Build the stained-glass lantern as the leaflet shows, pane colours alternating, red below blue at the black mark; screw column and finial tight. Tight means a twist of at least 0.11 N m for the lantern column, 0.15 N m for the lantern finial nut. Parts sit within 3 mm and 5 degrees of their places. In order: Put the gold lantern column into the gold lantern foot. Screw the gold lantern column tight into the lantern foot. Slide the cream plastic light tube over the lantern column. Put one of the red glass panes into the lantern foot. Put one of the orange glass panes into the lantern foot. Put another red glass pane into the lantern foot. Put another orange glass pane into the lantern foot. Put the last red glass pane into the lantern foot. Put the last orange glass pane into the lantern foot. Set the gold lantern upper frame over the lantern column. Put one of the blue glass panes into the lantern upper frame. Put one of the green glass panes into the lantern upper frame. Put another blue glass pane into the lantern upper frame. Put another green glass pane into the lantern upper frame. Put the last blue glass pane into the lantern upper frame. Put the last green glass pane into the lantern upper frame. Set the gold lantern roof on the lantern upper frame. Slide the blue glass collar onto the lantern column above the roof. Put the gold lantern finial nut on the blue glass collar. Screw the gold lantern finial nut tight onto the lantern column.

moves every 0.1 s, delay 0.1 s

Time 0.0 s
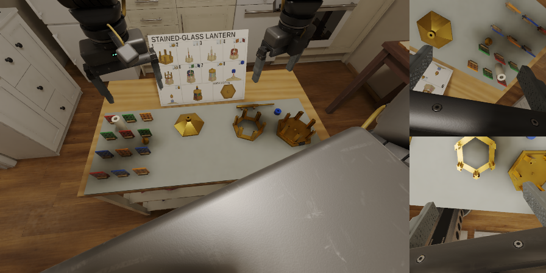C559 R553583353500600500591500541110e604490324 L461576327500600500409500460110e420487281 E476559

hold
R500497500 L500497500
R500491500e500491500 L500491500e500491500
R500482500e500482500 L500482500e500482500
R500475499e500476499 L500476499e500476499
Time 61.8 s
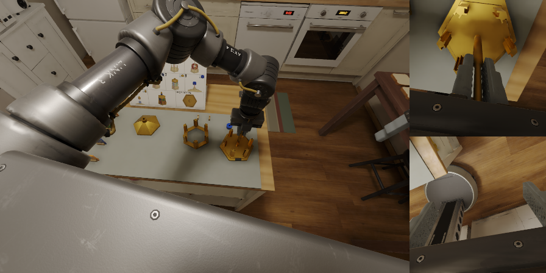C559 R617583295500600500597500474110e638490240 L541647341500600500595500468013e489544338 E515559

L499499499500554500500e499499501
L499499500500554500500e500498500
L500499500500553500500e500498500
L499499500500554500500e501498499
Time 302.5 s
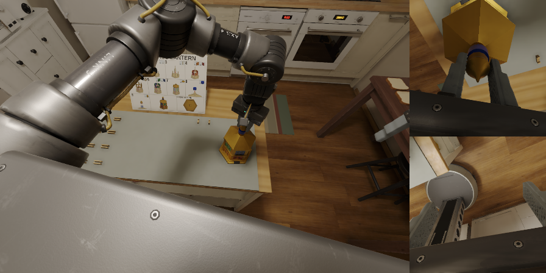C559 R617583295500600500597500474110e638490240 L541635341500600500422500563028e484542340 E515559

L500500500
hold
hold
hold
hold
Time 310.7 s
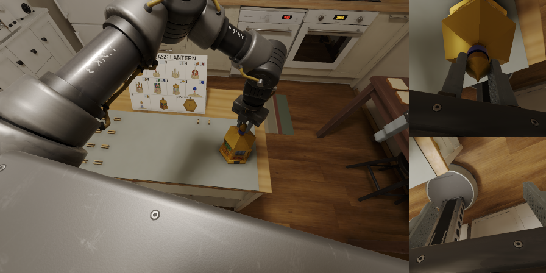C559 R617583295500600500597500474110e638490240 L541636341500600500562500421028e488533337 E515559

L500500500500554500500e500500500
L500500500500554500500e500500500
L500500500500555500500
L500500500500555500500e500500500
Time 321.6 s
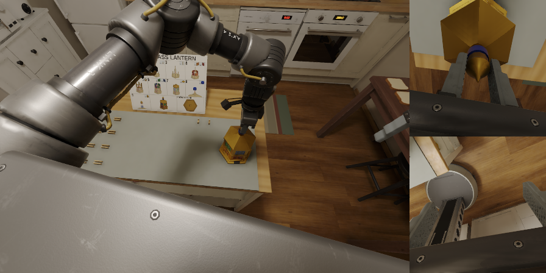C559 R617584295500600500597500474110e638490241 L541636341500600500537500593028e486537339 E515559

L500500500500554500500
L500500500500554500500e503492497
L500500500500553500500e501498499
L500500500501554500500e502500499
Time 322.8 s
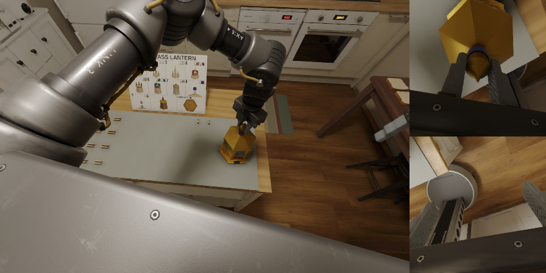C559 R617583295500600500597500474110e638490240 L541636341500600500542500409028e488533337 E515559

L500500500500554500500e500500500
L500500500500555500500e499501501
L500500500500555500500e499502501
L500500500500554500500e498501501
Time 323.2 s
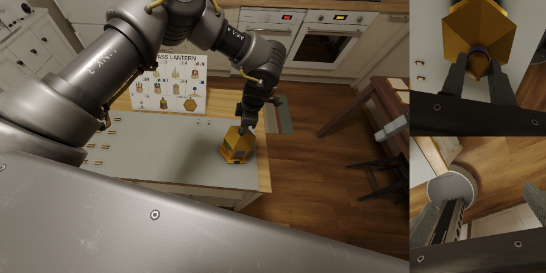C559 R617584295500600500597500474110e638489240 L541637341500600500457500410028e488534337 E515559

L500500500500554500500e501498499
L500500500500554500500e500500500
L500500500500553500500
L500500500500554500500
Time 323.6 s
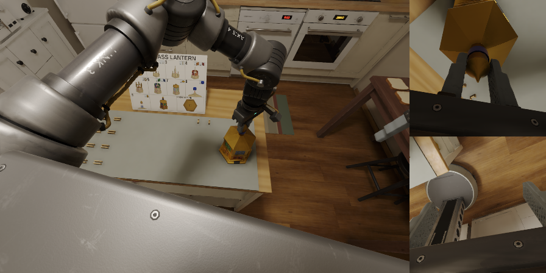C559 R617583295500600500597500474110e638490240 L541637341500600500407500464028e488533337 E515559

L500499500500551500500
L500499500500533500500
hold
L500499500500502500500
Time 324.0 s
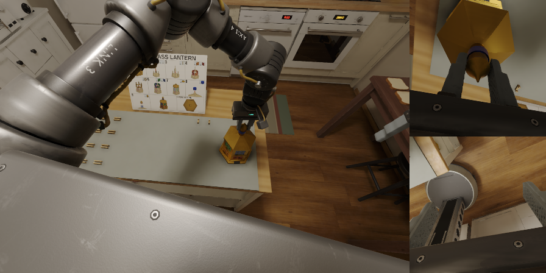C559 R617583295500600500597500474110e638490240 L541637341500600500400500503028e490530335 E515559

hold
hold
L500499500500477500515
L500499500500455500509
L500499500500444499500
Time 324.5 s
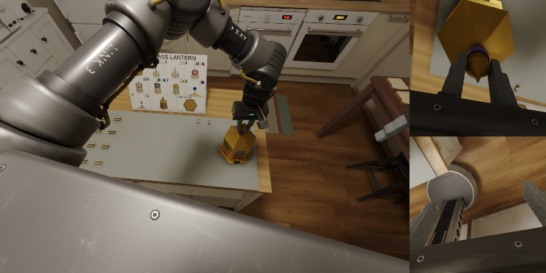C559 R617583295500600500597500474110e638490240 L541637341500600500402500482028e489532336 E515559

L499500500500443500500
L499501499500443500500
L500500499500443500500
L500500500500444500500
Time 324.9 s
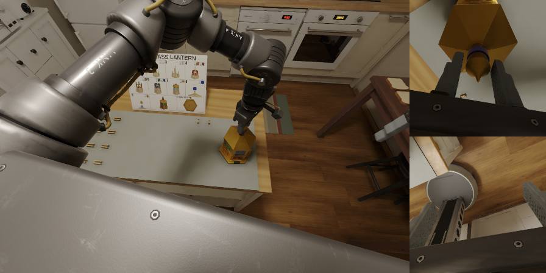C559 R617583295500600500597500474110e638490240 L541636341500600500446500416037e486538339 E515559

L500500500500444500500
L500500500500443500500
L499500500500443500500e500507500
L499501500500443500500
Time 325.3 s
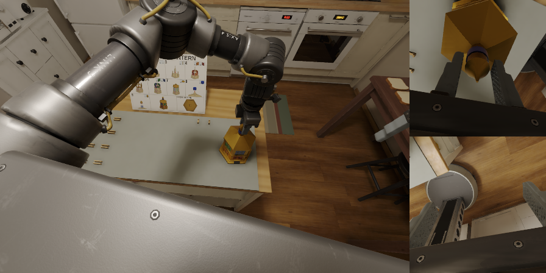C559 R617583295500600500597500474110e638490240 L541636341500600500524500403037e484543341 E515559

L500500499500444500500e500501500
L500500500500444500500e500498500
L500499500500443500500e501496499
L500500499500443500500e500499500
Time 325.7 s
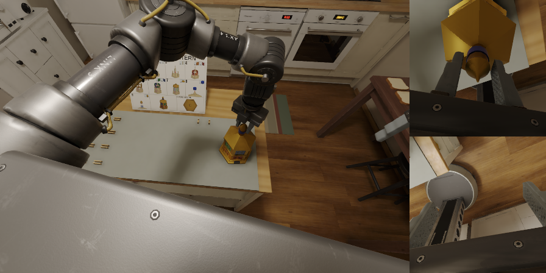C559 R617583295500600500597500474110e638490240 L541636341500600500587500450037e484543341 E515559

L500500500500443500500e500502500
L500500500500443500500e502501499
L500500500500443500500e499501501
L500500500500443500500e500497500
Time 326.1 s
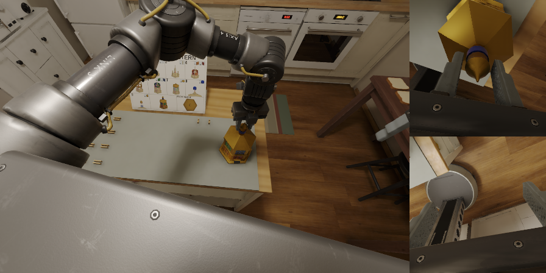C559 R617583295500600500597500474110e638489240 L541636341500600500596500529037e484544341 E515559

L499500500500444500500e500500500
L500499500500443500500e500497500
L500500500500442500500
L500500500500443500500e499501501
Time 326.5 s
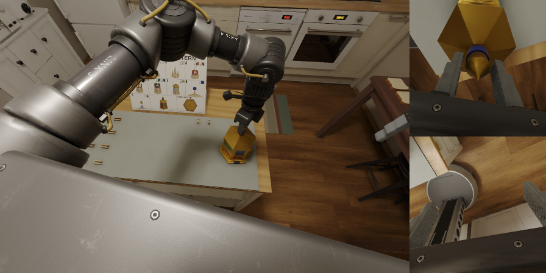C559 R617583295500600500597500474110e638489240 L541636341500600501535499594037e484544341 E515559

L500500500500444500500e499497501
L499500500500443500500e499498501
L500500499500450500463e500497500
L500500500500487500500e501490499
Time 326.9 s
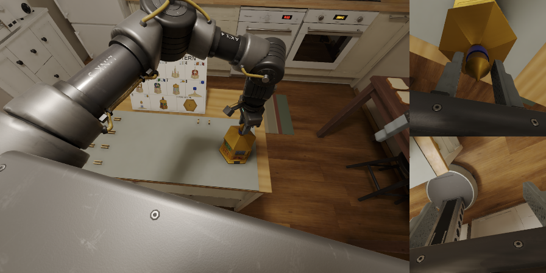C559 R617583295500600500597500474110e638490240 L541637341500600500466500594037e484544340 E515559

L500500500500528500500
L500500500500551500500
L500500500500555500500e505483495
L500500500500556500500
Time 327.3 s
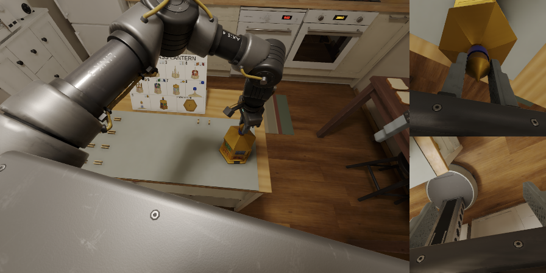C559 R617584295500600500597500474110e638490241 L541637341500600500503500600028e486538339 E515559

L500500500500556500500
L500500500500556500500
L500500500500555500500e502495498
L500500500500556500500e500500500
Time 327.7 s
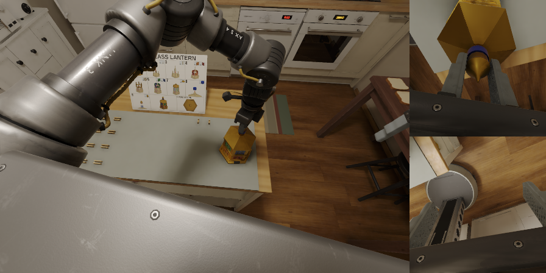C559 R617583295500600500597500474110e638489241 L541637341501600500574500567028e488533337 E515559

L500500500501555500500e499502501
L500500500501556500500e500500500
L500500500501555500500e500500500
L500500500500555500500e501498499
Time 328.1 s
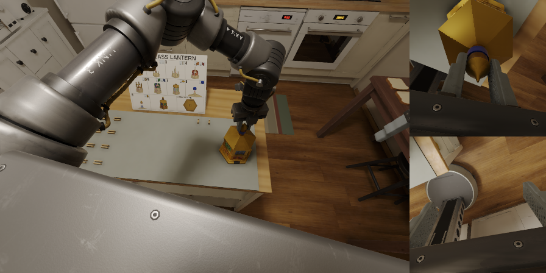C559 R617583295500600500597500474110e638490240 L541637341500600500600500494028e488534337 E515559

L500500500500555500500e500500500
L500500500500555500500e499503501
L500499500500555500500e500501500
L500499500500556500500e501498499
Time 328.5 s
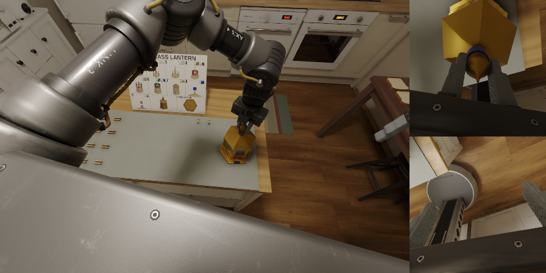C559 R617583295500600500597500474110e638490240 L541637341500600500566500425028e488534337 E515559

L500500500501555500500e500499500
L500499500501556500500e502499499
L500499500500556500500e500500500
L500499500500555500500e500501500
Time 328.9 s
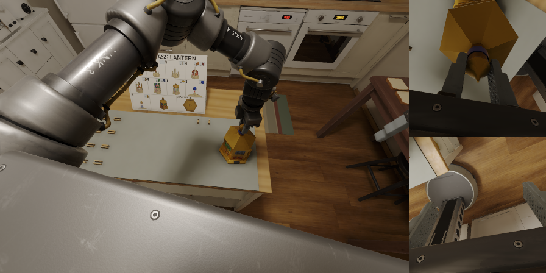C559 R617584295500600500597500474110e638490240 L541637341500600500493500400028e488534337 E515559

L500499500500555500500e499498500
L500499500500555500500e500500500
L500499500501556500500e500499500
L500499500500556500500e499498500
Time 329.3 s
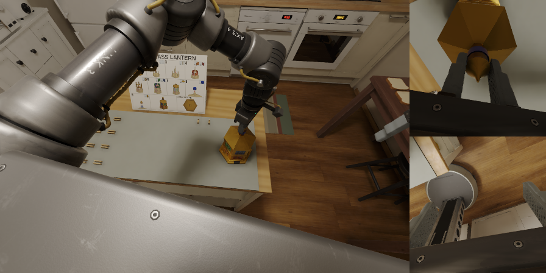C559 R617583295500600500597500474110e638490240 L541637341500600500424500435028e488534337 E515559

L500499500500552500500
L500499500500534500500
L500499500500514500500
hold
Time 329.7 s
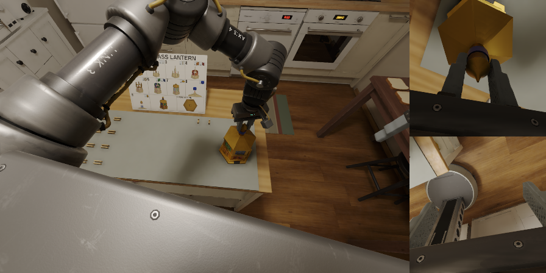C559 R617583295500600500597500474110e638490240 L541637341500600500401500488028e489532336 E515559

hold
L500499500500501500517
hold
hold
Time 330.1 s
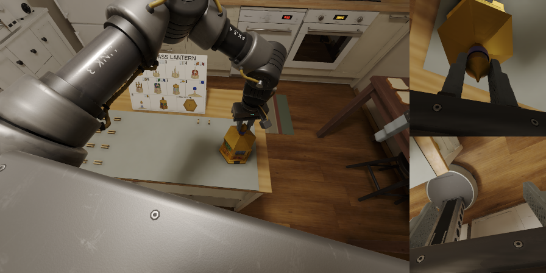C559 R617583295500600500597500474110e638490240 L541637341500600500401500489042e489532336 E515559

hold
hold
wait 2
L500491499
L500481499
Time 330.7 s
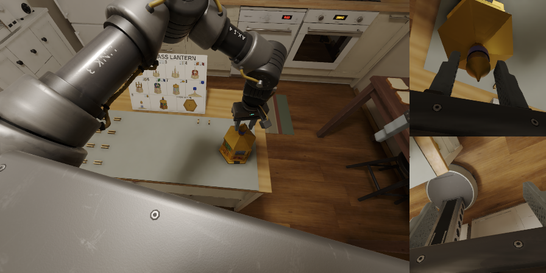C559 R617583295500600500597500474110e638490240 L541635341499600500401499490045e489531336 E515559

L500471500
L497467500
L488469498
L476475496
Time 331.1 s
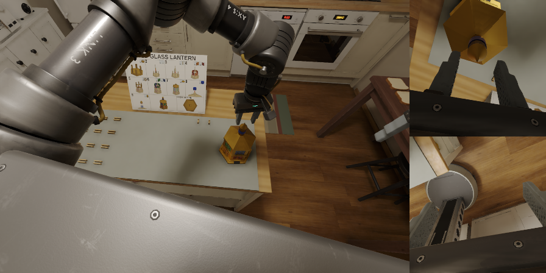C559 R617583295500600500597500474110e638490241 L539623341500600500401500490045e485522336 E515559

L462483494
L452489493
L447494492
L447496492
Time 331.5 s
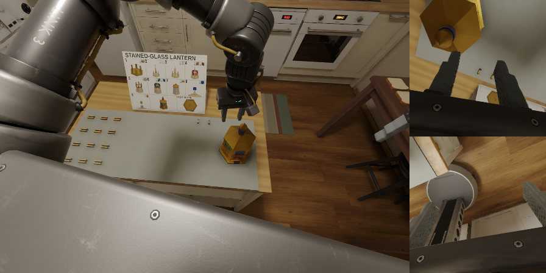C559 R617583295500600500597500474110e638490240 L521618338500600500401500490045e468515340 E515559

L451498492
L457499493
L469500495
L480500496
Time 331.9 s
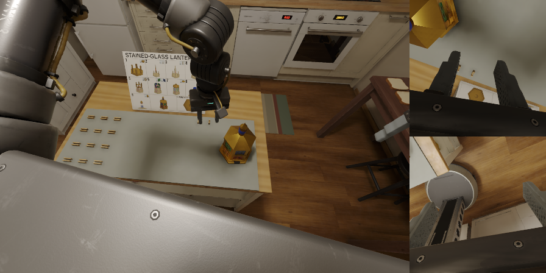C559 R617583295500600500597500474110e638490240 L504617335500600500401500490045e453513343 E515559

L491500498
hold
L500500500500500500500
hold
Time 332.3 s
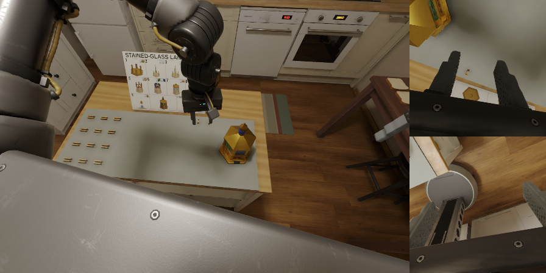C559 R617583295500600500597500474110e638490240 L501617335500600500401500490045e451512343 E515559

hold
hold
hold
hold
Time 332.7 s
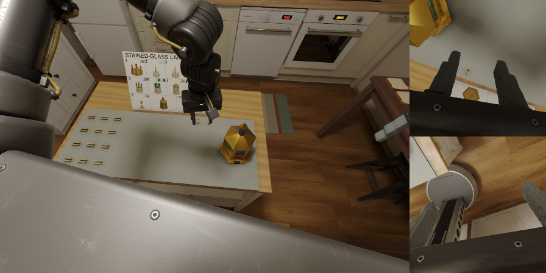C559 R617583295500600500597500474110e638490240 L501617335500600500401500490045e451512343 E515559

hold
hold
hold
hold
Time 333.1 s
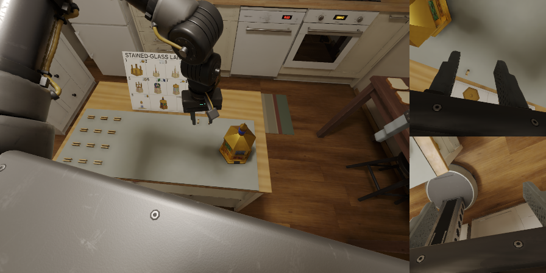C559 R617583295500600500597500474110e638490240 L501617335500600500401500490045e451512343 E515559

hold
hold
hold
hold
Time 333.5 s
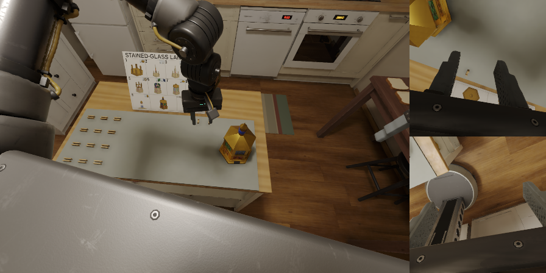C559 R617583295500600500597500474110e638490240 L501617335500600500401500490045e451512343 E515559

done
